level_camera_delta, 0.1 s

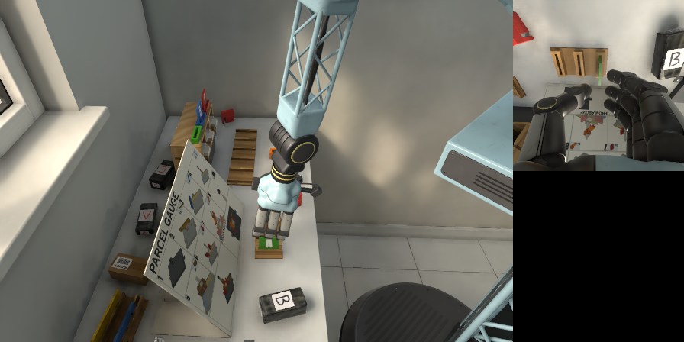R 28 711 588, -17 99 1, -4 0 -100, 24, tips 0 -25 176, 30 22 178, 0 22 178, -30 22 178. Base. Camera 840, 0 67 74, 100 0 0

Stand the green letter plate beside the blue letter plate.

R502525495500497500501t500500499i500500500m500501500r500500500 B500500500
